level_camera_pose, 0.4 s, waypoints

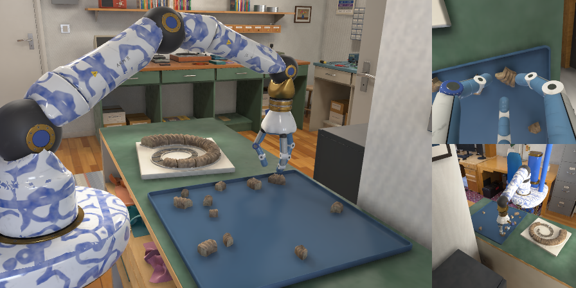R 169 380 978, -1 100 -1, 94 0 -35, 43, tips 0 -30 147, 25 14 147, -25 15 147. Base. Camera 441, 1 32 95, 100 -2 0
R542595495499600499594500465043t500500500i500500500m500500500 B500500500

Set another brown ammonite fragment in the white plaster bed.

R544604495500600500593500464043m501500500
